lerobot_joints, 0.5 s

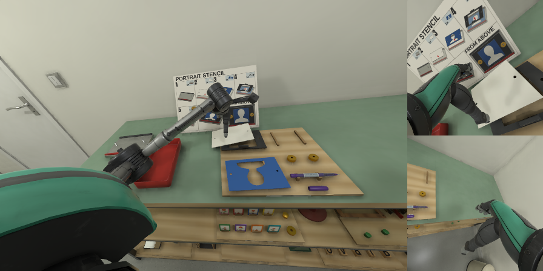R joints 94 52 -49 112 -113 102 -132, 532 -199 242, 0 0 -100, 100 0 0, 96, tips 15 -12 123, 21 106 124, 4 106 125, -13 107 122, -28 104 102. L joints 53 52 -28 109 25 -97 59, 589 356 83, 10 9 -99, -80 -59 -13, 96, tips 15 18 119, 21 -112 120, 4 -114 120, -12 -113 118, -34 -116 93. Torso joints 171. Base. Head 41 26. Camera 167 60 409, 56 59 -58, 64 -75 -14
{"right_j1.pos": 94.5, "right_j2.pos": 51.9, "right_j3.pos": -49.3, "right_j4.pos": 112.1, "right_j5.pos": -113.4, "right_j6.pos": 101.5, "right_j7.pos": -131.8, "right_grip.pos": 100, "right_thumb_x.pos": 15.0, "right_thumb_y.pos": -12.0, "right_thumb_z.pos": 123.1, "right_index_x.pos": 21.1, "right_index_y.pos": 105.7, "right_index_z.pos": 124.2, "right_middle_x.pos": 4.0, "right_middle_y.pos": 106.2, "right_middle_z.pos": 125.3, "right_ring_x.pos": -12.5, "right_ring_y.pos": 106.7, "right_ring_z.pos": 121.6, "right_little_x.pos": -28.2, "right_little_y.pos": 104.4, "right_little_z.pos": 102.2, "left_j1.pos": 53.2, "left_j2.pos": 52.0, "left_j3.pos": -28.0, "left_j4.pos": 108.7, "left_j5.pos": 24.8, "left_j6.pos": -96.8, "left_j7.pos": 59.5, "left_grip.pos": 100, "left_thumb_x.pos": 15.3, "left_thumb_y.pos": 18.4, "left_thumb_z.pos": 119.0, "left_index_x.pos": 20.9, "left_index_y.pos": -112.0, "left_index_z.pos": 119.8, "left_middle_x.pos": 3.9, "left_middle_y.pos": -114.5, "left_middle_z.pos": 120.5, "left_ring_x.pos": -12.2, "left_ring_y.pos": -112.6, "left_ring_z.pos": 118.2, "left_little_x.pos": -34.0, "left_little_y.pos": -116.4, "left_little_z.pos": 92.8, "t1.pos": 171.1, "forward.pos": 0.0, "left.pos": 0.0, "turn_left.pos": 0.0, "pan.pos": 41.0, "tilt.pos": 26.4}

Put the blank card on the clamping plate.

{"right_j1.pos": 94.5, "right_j2.pos": 51.9, "right_j3.pos": -49.3, "right_j4.pos": 112.2, "right_j5.pos": -113.4, "right_j6.pos": 101.5, "right_j7.pos": -131.8, "right_grip.pos": 100, "right_thumb_x.pos": 14.9, "right_thumb_y.pos": -11.9, "right_thumb_z.pos": 123.1, "right_index_x.pos": 21.1, "right_index_y.pos": 105.6, "right_index_z.pos": 124.2, "right_middle_x.pos": 3.9, "right_middle_y.pos": 106.2, "right_middle_z.pos": 125.3, "right_ring_x.pos": -12.6, "right_ring_y.pos": 106.7, "right_ring_z.pos": 121.6, "right_little_x.pos": -28.2, "right_little_y.pos": 104.3, "right_little_z.pos": 102.2, "left_j1.pos": 50.1, "left_j2.pos": 48.6, "left_j3.pos": -24.9, "left_j4.pos": 105.1, "left_j5.pos": 29.1, "left_j6.pos": -91.9, "left_j7.pos": 62.4, "left_grip.pos": 100, "left_thumb_x.pos": 14.5, "left_thumb_y.pos": 25.4, "left_thumb_z.pos": 115.5, "left_index_x.pos": 20.9, "left_index_y.pos": -119.0, "left_index_z.pos": 115.8, "left_middle_x.pos": 3.9, "left_middle_y.pos": -120.5, "left_middle_z.pos": 116.5, "left_ring_x.pos": -12.2, "left_ring_y.pos": -120.6, "left_ring_z.pos": 113.2, "left_little_x.pos": -28.0, "left_little_y.pos": -116.4, "left_little_z.pos": 92.9, "t1.pos": 171.2, "forward.pos": -0.2, "left.pos": 0.3, "turn_left.pos": 0.0, "pan.pos": 40.9, "tilt.pos": 26.3}
